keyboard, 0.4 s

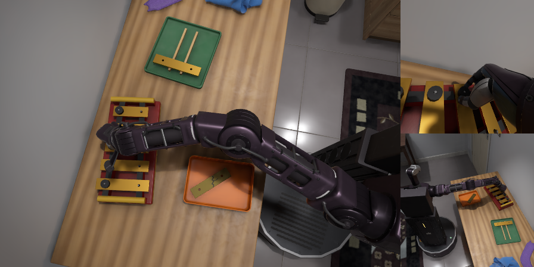R -281 806 171, -13 98 -15, -78 -1 62, 11, tips 12 22 104, 13 54 106, 6 37 55, -9 34 51, -18 33 45. Base. Camera 892, -1 97 25, 100 1 0

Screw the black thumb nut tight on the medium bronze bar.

> d3 s1 k6 e40 j13 x11 middle 0 1 -1 ring 0 1 -2 little 0 1 -1
